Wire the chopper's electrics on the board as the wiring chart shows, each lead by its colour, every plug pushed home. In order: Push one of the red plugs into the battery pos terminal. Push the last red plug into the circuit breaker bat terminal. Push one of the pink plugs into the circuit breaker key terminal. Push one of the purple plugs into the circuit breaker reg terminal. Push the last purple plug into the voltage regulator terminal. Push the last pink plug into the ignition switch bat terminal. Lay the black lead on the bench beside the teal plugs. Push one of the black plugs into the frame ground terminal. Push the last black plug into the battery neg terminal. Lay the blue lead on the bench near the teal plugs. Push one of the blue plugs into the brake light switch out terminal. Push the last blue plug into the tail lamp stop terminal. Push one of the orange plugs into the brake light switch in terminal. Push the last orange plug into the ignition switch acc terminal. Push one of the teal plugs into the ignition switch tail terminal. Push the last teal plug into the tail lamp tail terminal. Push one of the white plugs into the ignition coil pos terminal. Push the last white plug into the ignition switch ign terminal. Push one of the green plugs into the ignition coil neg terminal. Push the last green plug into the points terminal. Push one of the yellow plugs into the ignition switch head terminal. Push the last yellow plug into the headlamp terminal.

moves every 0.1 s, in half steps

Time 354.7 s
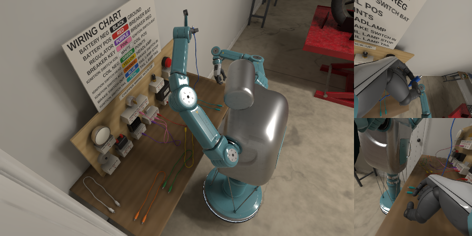C551 R566751531548582468444500417010t518529607i518565608m507543574e614714533 L512636502570527566568449448001t519466606i519443608m507455563e495647394

L490520486498512515500
L489526484497516520500
L490532478496520521500
L493536474495522523500
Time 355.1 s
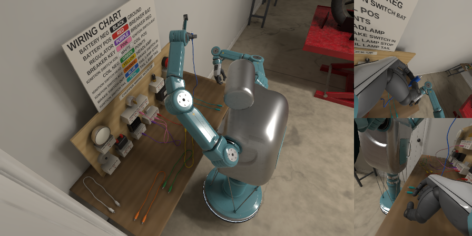C551 R566751531548582468444500417010t518529607i518565608m507543574e614714533 L510643498573539556568458440001t519466606i519443608m507455563e491649392

L493542474494522525500
L494544475496522526500
L494544475496522526500e482508484
L494544472496522526500
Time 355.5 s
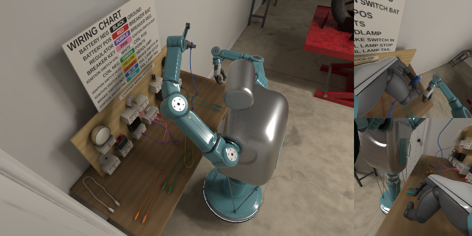C551 R566751531548582468444500417010t518529607i518565608m507543574e614714533 L509652492572554543565468431001t519466606i519444608m507455563e487651388

L495544471494522525500
L496546472494522525500
L494548475496522526500
L496548476496522526500
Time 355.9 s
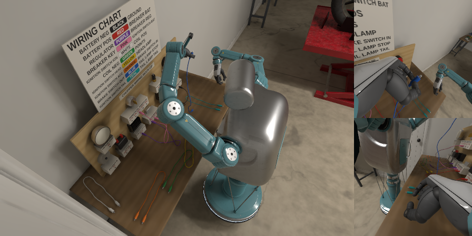C551 R566751531548582468444500417010t518529607i518565608m507543574e614714533 L508663486567568530558477422001t519466606i519444608m507455563e482654385

L495548474495522527500t500497499
L496550472494522525500
L497554470496518521500e484508476
L498556468498514515500
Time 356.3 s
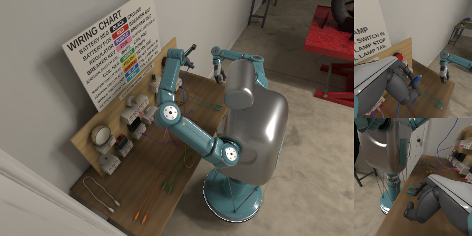C551 R566751531548582468444500417010t518529607i518565608m507543574e614714533 L507675479558580518549484415002t519466606i519444608m507455563e479657382

L498558461499508509500
L497558456500506504500
L495560455501504503500
L496560457499504502500
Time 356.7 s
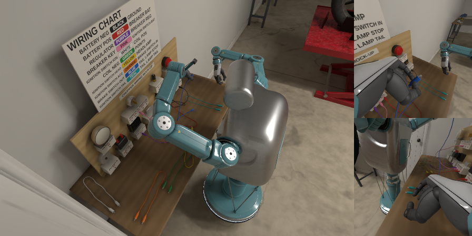C551 R566751531548582468444500417010t518529607i518565608m507543574e614714533 L506686471555582517547486413002t519466606i519444608m507455563e473661372

L496560457499506502500e480520457
L496558457501506503500
L499560460501504503500
L503564462500504504500
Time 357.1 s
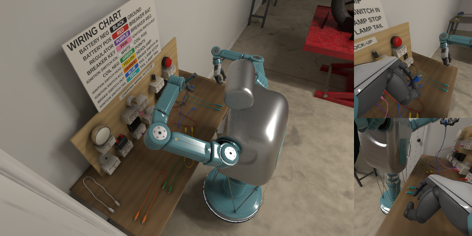C551 R566751531548582468444500417010t518529607i518565608m507543574e614714533 L506698462554583515544487411002t519466606i519444608m507455563e469666363

L507566466500504504500
L509568470500504504500
L513570480498504503500
L516572489496502507500e497508505
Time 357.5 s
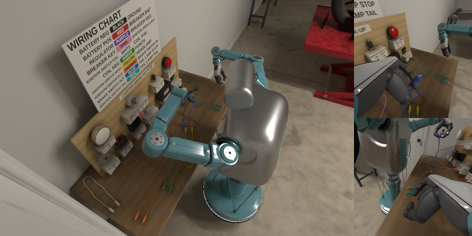C551 R566751531548582468444500417010t518529607i518565608m507543574e614714533 L507713456552584513542488410001t519466606i519444608m507455563e466671359

L521572497496498510500
L527570502495498511500
L528568508495498511500
L529564514495496511500
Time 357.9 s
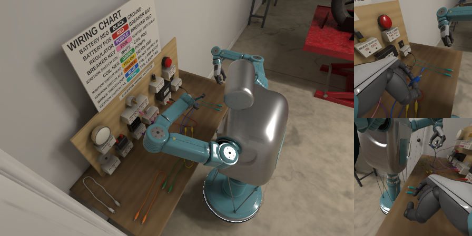C551 R566751531548582468444500417010t518529607i518565608m507543574e614714533 L513730456545589511544489411001t519466606i519444608m507455563e466672365

L531562515495496511500e510504560
L533564516494498513500
L532564517495498511500
L530564521495496511500
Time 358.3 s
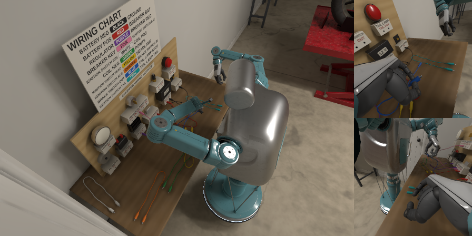C551 R566751531548582468444500417010t518529607i518565608m507543574e614714533 L519744460537592508547489412001t519466606i519444608m507455563e468675378

L527562524495496511500e518528570
L526562526495498511500
L524562526498504511500
L523560528503510511500
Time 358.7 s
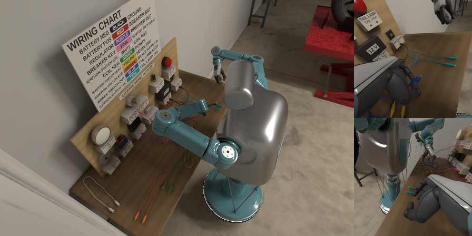C551 R566751531548582468444500417010t518529607i518565608m507543574e614715533 L524757465530595505547491412001t519466606i519444608m507455563e472682392

L523560531503512511500t500496498e521540549
L523562535503512511500t500495498i501505497e521552546
L525560539503512511500t500494497i501506496e518576539
L524560541504512509500t500493497e517592529
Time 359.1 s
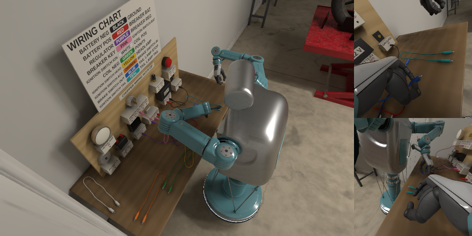C551 R566751531548582468444500417010t518529607i518565608m507543574e614715533 L529769472523597504540495408001t519466606i519444608m507455563e476694401

L522552540504512509500t500494498i501506497e520588522
L521544534504510509500t500493497e521582515
L516536527503508507500i501507496e518570509
L510528518502506504500e515554502
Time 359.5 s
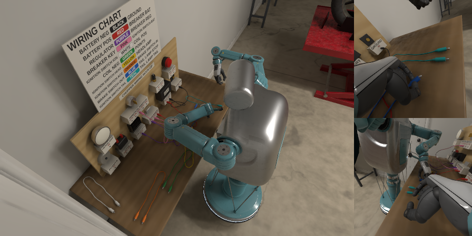C551 R566751531548582468444500417010t518529607i518565608m507543574e614714533 L533779480517598505532499405001t519465606i519444608m507455563e481711405

L504514509t500496498i501504497m500499499
L502504504502500501500t500497499i501504498m500499500
hold
Lm500500501
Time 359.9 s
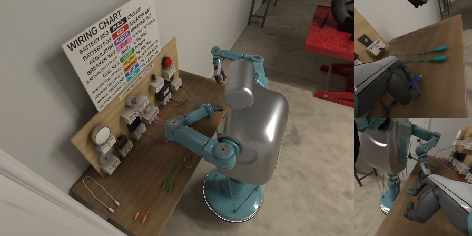C551 R566751531548582468444500417010t518529607i518565608m507543574e614714533 L533780481517598505532500405002t519466607i519444608m506455563e482714405

Lt500497499i501503498
Lt500499499i500501499
Lt500501500i500499500m500500499
hold
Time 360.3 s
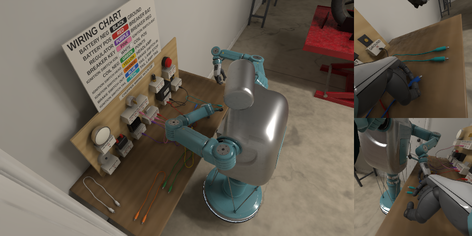C551 R566751531548582468444500417010t518529607i518565608m507543574e614714533 L533780481517598505532500405003t518466607i519443608m506455563e482714405

Lt500502500i500498500
Lt500503500i499497500
Lt500506501i499494500m500501502
Lt499503500m500501506
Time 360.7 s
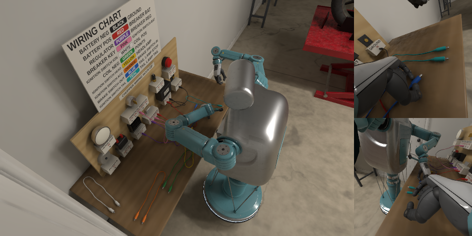C551 R566751531548582468444500417010t518529607i518565608m507543574e614714533 L533780481517598505532500405010t518471607i518438608m507455564e482714405

hold
Lm500500506
Li500499500m500500506
Lt500499500m500501505
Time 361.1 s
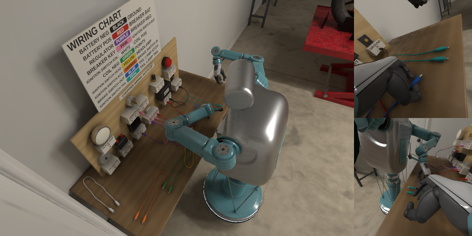C551 R566751531548582468444500417010t518529607i518565608m507543574e614714533 L533780481517598505532500405011t518471607i518436608m507456572e482714405

L500498500
L501486498e496508495
L500470496e493514489
L497448493500502500500e489512484
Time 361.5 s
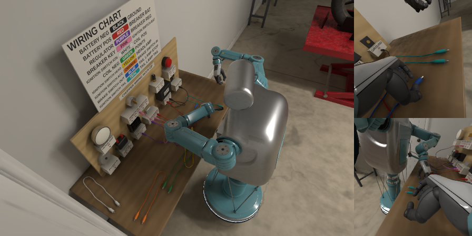C551 R566751531548582468444500417010t518529607i518565608m507543574e614715533 L533776480517598505532500405010t518471607i518435608m507457574e481716404

L493432493502504501500e487510480
L482436487504506500500e480510468
L472450480508508503500
L479474485
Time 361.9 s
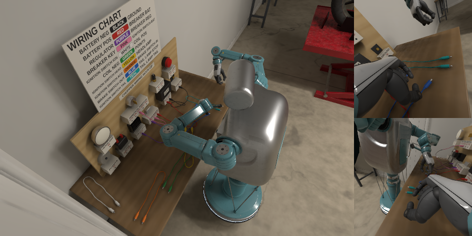C551 R566751531548582468444500417010t518529607i518565608m507543574e614714533 L529764477516598509528504404010t518471607i518435608m507457574e477717398

L492492495
hold
hold
L471500486513504501500
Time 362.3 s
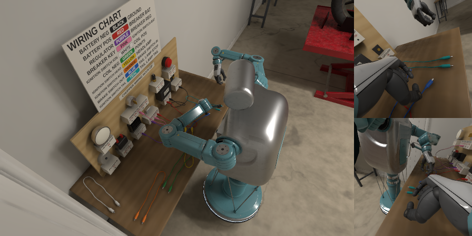C551 R566751531548582468444500417010t518529607i518565608m507543574e614714533 L528763477516598510527505404010t518471607i518435608m507457574e476716397

L444502472527510502500
L442504457531516503500
L456504449528518504500
L467500444527520502500
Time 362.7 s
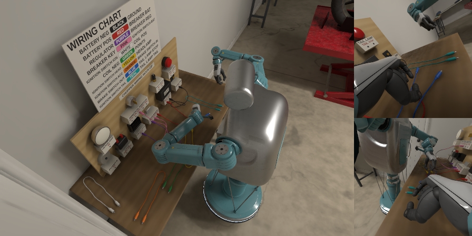C551 R566751531548582468444500417010t518529607i518565608m507543574e614714533 L518764470515595527517524404010t518471607i518435608m507457574e468721377

L473494438525522501500e479502393
L483488433523524500500
L492484429521526501500
L496484427518528502500
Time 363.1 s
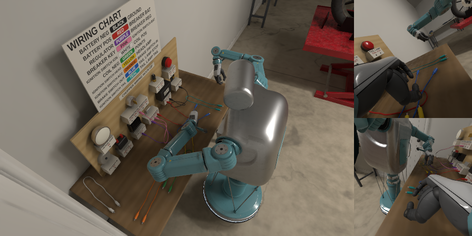C551 R566751531548582468444500417010t518529607i518565608m507543574e614715533 L514761454521589541498542409010t518471607i518435608m507457574e465720354

L497484425515530502500
L495484429511532502500
L491482431510532504500
L486482432507532504500
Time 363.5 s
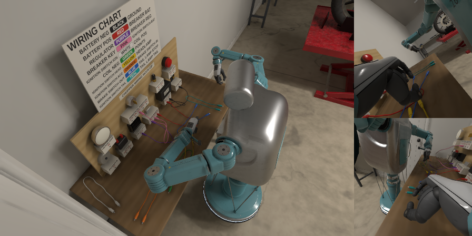C551 R566751531548582468444500417010t518529607i518565608m507543574e614714533 L513757439528586544477550417010t518471607i518435608m507457574e464709338

L481486432504532505500
L472490431499532506500
L464494428495532508500e513386498
L458494427493532512500e518416490
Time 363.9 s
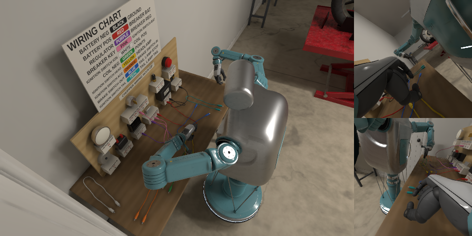C551 R566751531548582468444500417010t518529607i518565608m507543574e614715533 L508754424533587537456549425010t518471607i518435608m507457574e466686333

L457494426492532514500e522456469
L455498425489530514500e522482457
L450504424484528514500
L449502426484526514500e520502456
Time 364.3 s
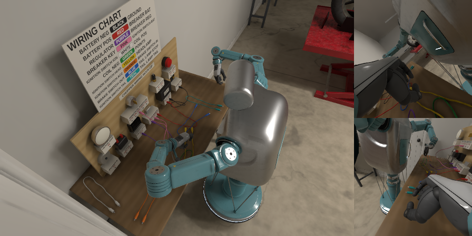C551 R566751531548582468444500417010t518529607i518565608m507543574e614715533 L499754407531592525436539434010t518471607i518435608m507457574e471680324

L451498427486524515500e521512454
L451502427485524517500e519520458
L447506429485522517500e516524467
Re501500498 L447510434483520516500e511526474
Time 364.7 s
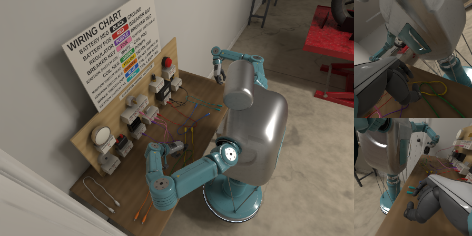C551 R566751531548582468444500417010t518529607i518565608m507543574e614715533 L489755391524596512422526443010t518471607i518435608m507457574e475685314

Re498500499 L446510436483520516500e507528481
L444512435485522517500e507528485
L444514435485522517500e507526488
L443516436483522516500e503524495
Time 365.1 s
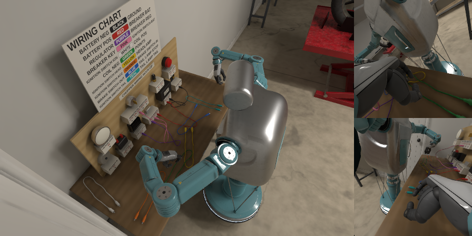C551 R566751531548582468444500417010t518529607i518565608m507543574e614715533 L477758376514599498412511454010t518471607i518435608m507457574e478691310

L444516439483522516500
L444520439483522513500
L441522440483524513500
L439524439483526513500
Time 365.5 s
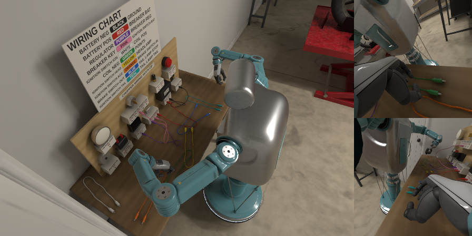C551 R566751531548582468444500417010t518529607i518565608m507543574e614714533 L465762362504599485405499469010t518471607i518435608m507457574e477693310

L440524437483526513500
L439522439481526512500
L440522441481526512500
L446520443480528509500
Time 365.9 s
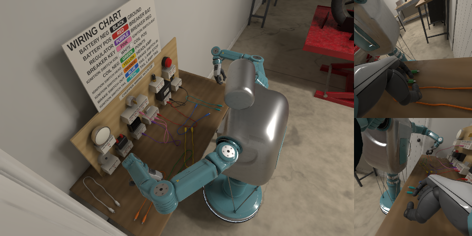C551 R566751531548582468444500417010t518529607i518565608m507543574e614714533 L453767348493596473401489489010t518471607i518435608m507457574e475693313

L451520443481530504500e484498523
L451518446481530504500
L455516448481528504500
L459514449480528502500
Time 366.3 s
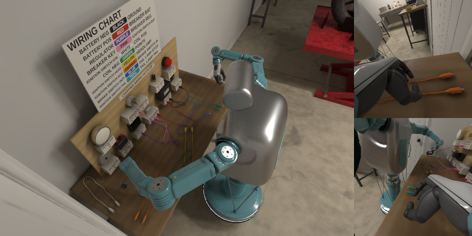C551 R566751531548582468444500417010t518529607i518565608m507543574e614715533 L444770337485592464401488508010t518471607i518435608m507457574e472694317

L463514449479528499500
L463512453479528496500e490514520
L464508456479526496500
L469506459482524496500
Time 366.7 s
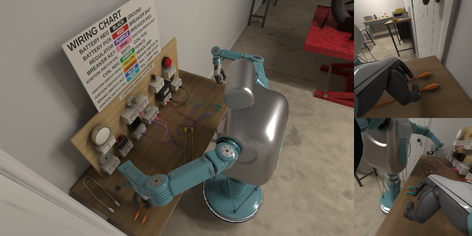C551 R566751531548582468444500417010t518529607i518565608m507543574e614714533 L436772325479586453405494531010t518471607i518435608m507457574e470696321

L475506465483522497500
L481504474486518496500
L487502480489512498500
L492500490496506500500
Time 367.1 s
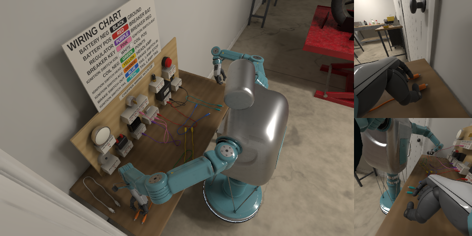C551 R566751531548582468444500417010t518529607i518565608m507543574e614715533 L432773319476582448409500542010t518471607i518435608m507457574e469697323

hold
L500500500
hold
Rt500499500i500501500
R496500495500494500500
R492500490500488500500
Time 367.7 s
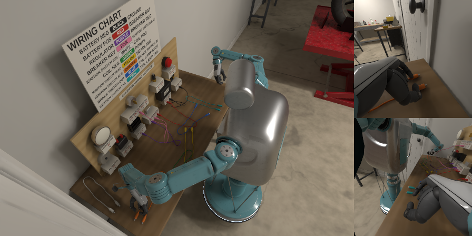C551 R566751531548582468445500416011t518529607i518566608m507543574e614715533 L432773319476582448409500542010t518471607i518435608m507457574e469697323

R486502484500482500500e479500508
R481502481500476500500e472488511
R473502479500470500500e460484511
R472502478497468501500e453482511
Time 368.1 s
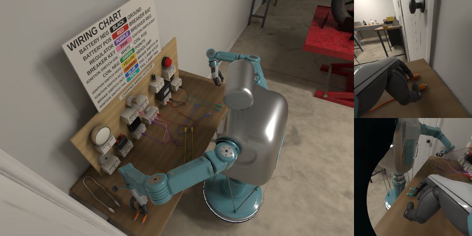C551 R562751527553582477460500408011t518528607i518566608m507543574e608714535 L432773319476582448409500542010t518471607i518435608m507457574e469698323

R471504475497466501500e451482510 L500502500
R471506475500466500500e453486508
R469506474500466500500e450488504 Le498496503
R468508473500468500500e445488501
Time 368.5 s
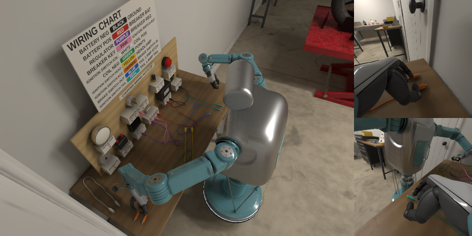C551 R556752523557582490485499401011t518528607i518566608m507543574e597711536 L432773319476582448409500542010t518471607i518435608m507457574e469698323

R468508473500468500500e443488500
R466510474500466500500e443490497
R465510476497466501500e439490495
R465510476497466501500e439488492
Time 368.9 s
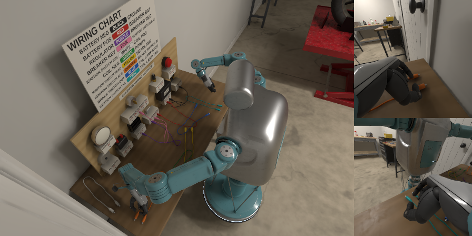C551 R549754518558581504509498400011t518528607i518566608m507543574e584708536 L432773319476582448409500542010t518471607i518435608m507457574e469697324

R466512474500466500500
R465514473500466500500e438492485
R464514471497468501500
R463512472499468502500e440490479
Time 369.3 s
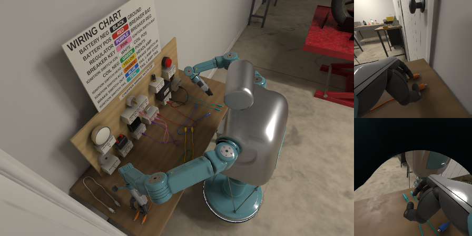C551 R542757513556581516531498405011t518528607i518566608m507543574e571707533 L432773319476582448409500542010t518471607i518435608m507457574e469697323

R465514473500466500500
R465514473500466500500e440490475
R465518473499466502500
R461520476501466503500e444496470
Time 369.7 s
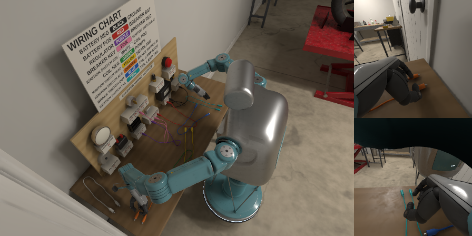C551 R534760507549582530556497417011t518528607i518566608m507543574e559706527 L432773319476582448409500542010t518471607i518435608m507457574e469697323

R461524476502466501500e441494463
R458530476502466501500e439492457
R455532477501466503500e439490450
R455534477501468503500e439488446
